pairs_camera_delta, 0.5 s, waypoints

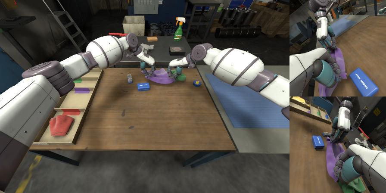R 204 -141 789, 0 64 77, -76 -50 41, 0, tips 23 57 149, 31 67 153, 6 70 153. L 22 -169 811, 0 64 77, -100 0 0, 0, tips 23 -52 151, 30 -72 154, 6 -67 153. Base. Head 0 50. Camera 1410, 0 -64 -77

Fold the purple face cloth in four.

R: position x=+0 y=-47 z=-51 rotation rx=-0.1 ry=+0.0 rz=+0.0 grip=+1 thumb thumb_x=+2 thumb_y=+16 thumb_z=-7 index index_x=-1 index_y=-14 index_z=-6 middle middle_x=+0 middle_y=-7 middle_z=-3 | L: position x=-2 y=-39 z=-54 rotation rx=-0.1 ry=+0.0 rz=+0.0 thumb thumb_x=+2 thumb_y=-21 thumb_z=-9 index index_x=-1 index_y=+18 index_z=-7 middle middle_x=+0 middle_y=+4 middle_z=-2 | base forward=+0 left=+0 turn_left=+0.0 | head pan=-0.1 tilt=-0.1
